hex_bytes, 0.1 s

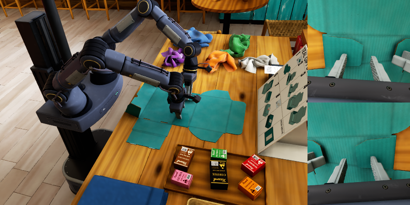R 57 777 886, 12 94 32, -33 34 -88, 49. L 102 777 998, -12 94 -32, -33 -34 -88, 49. Base. Camera 808, -5 63 78, 100 9 0

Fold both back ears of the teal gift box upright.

8008008008008008008D68008008008008008008C7800800800
